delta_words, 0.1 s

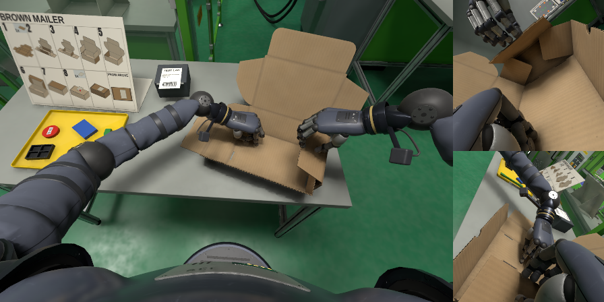R 224 441 289, -13 99 5, -90 -14 41, 25, tips 16 29 124, 21 68 125, 4 71 126, -13 69 122, -28 71 109. L 95 563 380, 38 92 -6, -91 38 15, 0, tips 21 -44 80, 17 -51 125, 6 -44 74, -10 -40 66, -22 -39 60. Camera 1375, 0 85 53, 100 0 0

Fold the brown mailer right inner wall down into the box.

R right 8 down 4 near 2 tipleft 1 open 15t499494501i500507501m500502500r500502500l500502500 L right 1 down 10 near 2 tipleft 1t501500500i500496500m500500500r500500500l500500501
